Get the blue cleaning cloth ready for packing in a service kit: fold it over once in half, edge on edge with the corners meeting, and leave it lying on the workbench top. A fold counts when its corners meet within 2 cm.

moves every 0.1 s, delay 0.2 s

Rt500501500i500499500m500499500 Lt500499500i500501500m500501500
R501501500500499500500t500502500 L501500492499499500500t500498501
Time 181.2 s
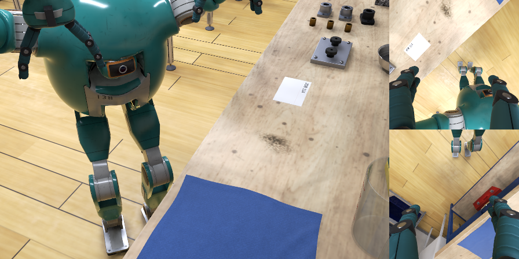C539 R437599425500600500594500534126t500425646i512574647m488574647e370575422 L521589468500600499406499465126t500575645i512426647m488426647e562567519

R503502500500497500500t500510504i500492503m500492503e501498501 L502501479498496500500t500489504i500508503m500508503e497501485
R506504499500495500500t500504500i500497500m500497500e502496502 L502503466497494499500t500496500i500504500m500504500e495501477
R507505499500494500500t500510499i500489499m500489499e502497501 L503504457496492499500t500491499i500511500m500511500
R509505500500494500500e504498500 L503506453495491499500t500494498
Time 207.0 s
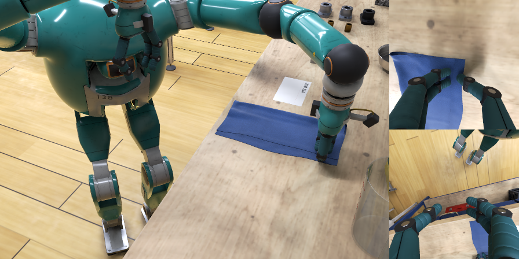C539 R472612443500600500559500581046t500468646i512531647m488531647e402572424 L572644411505599511462512408010t500513645i512486647m488487647e552597476

hold
Lt500505502
hold
hold
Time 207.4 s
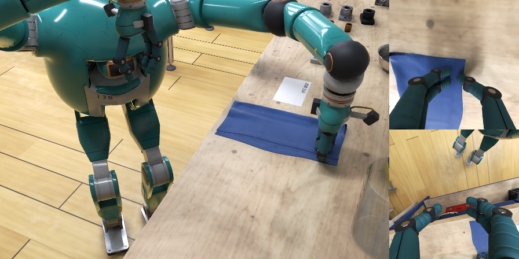C539 R472612443500600500559500581046t500468646i512531647m488531647e402572424 L572644411503600507462508408010t500514645i512486647m488487647e555597479

L501504500499500501500t500506502
L501504500498500501500
L500504500498500501500t500499500i500502499m500502499
L499504498t500494498i500505498m500505498
L499504497501500500500t500490496i500508497m500508497
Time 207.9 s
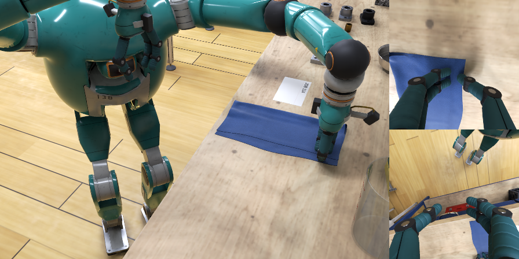C539 R472612443500600500559500581046t500468646i512531647m488531647e402572424 L572644411503600505462506408011t500514645i512486647m488487647e556597480

L499504497502500499500
L500503498502500499500t500494498
Li500503499m500503499
Lt500497499
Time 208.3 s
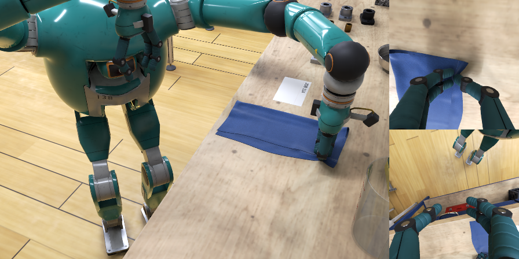C539 R472612443500600501559500581046t500468646i512531647m488531647e402572424 L572645410503600505462506408000t500506642i512492644m488493644e555598479

Lt500497499i500503500m500503500
hold
L500500500
L500500500t500498500i500502500m500502500
L500499500t500503502i500498501m500498501
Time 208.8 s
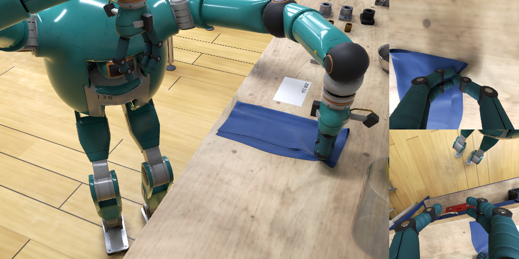C539 R472612443500600500559500581046t500468646i512531647m488531647e402572424 L572645410503600506462507408000t500505642i512493645m488494644e555598479

L500497500t500512503i500490502m500490502
L500496500t500508503i500495502m500495502
L499491501499500501500t500512501i500490501m500490501
L496484502497500502500
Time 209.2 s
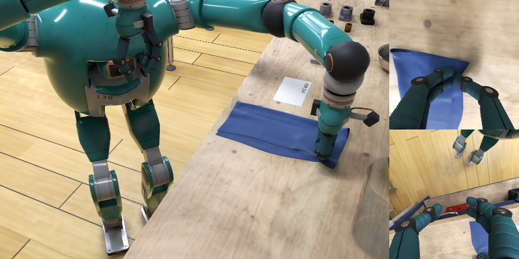C539 R472612443500600500559500581046t500468646i512531647m488531647e402572424 L572644410503600506462507408004t500511645i512489646m488489646e555597478

L497485502
Lt500502500
hold
L499501499
